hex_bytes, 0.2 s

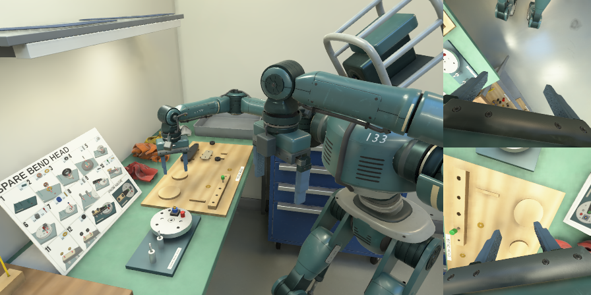R -191 549 983, 0 100 0, -97 0 -24, 64. L 101 335 528, 0 100 0, 53 0 -85, 110. Base. Camera 662, -2 43 90, 100 4 0

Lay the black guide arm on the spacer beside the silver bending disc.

5CD75D8447F88089116B8800800800800800800000800800800
